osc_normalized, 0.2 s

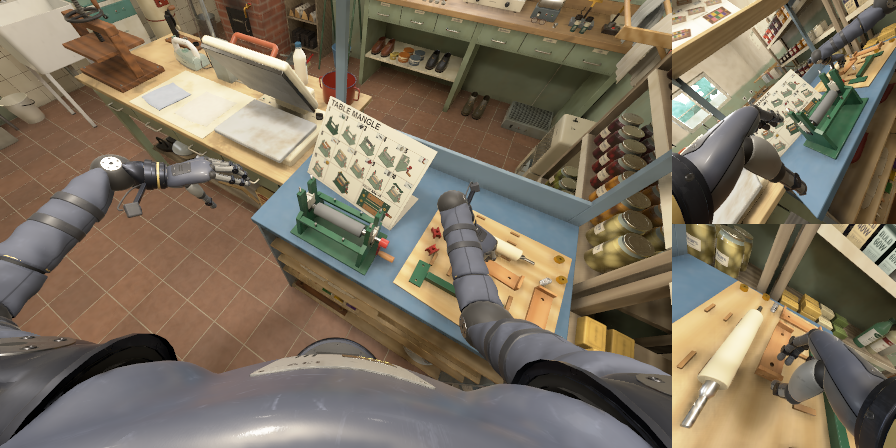R 467 -414 57, 2 -21 -98, -61 -78 16, 32, tips 15 24 124, 24 71 125, 6 71 125, -10 41 66, -21 39 60. L 499 308 251, 18 -40 -90, -38 82 -44, 96, tips 15 12 123, 21 -106 124, 4 -106 125, -13 -107 122, -28 -104 102. Base. Camera 118 4 747, 52 3 -85, 6 -100 0

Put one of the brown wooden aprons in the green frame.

[0.001, 0.006, -0.105, 0.006, 0.001, -0.001, 0.45, -0.001, -0.011, 0.000, 0.000, -0.026, 0.000, 0.000, -0.019, 0.001, 0.000, 0.000, 0.000, 0.000, 0.000, 0.000, 0.000, 0.000, 0.000, 0.000, 0.000, 0.000, -1.00, 0.000, 0.000, 0.000, 0.000, 0.000, 0.000, 0.000, 0.000, 0.000, 0.000, 0.000, 0.000, 0.000, 0.000, 0.000, 0.000, 0.000, 0.000]
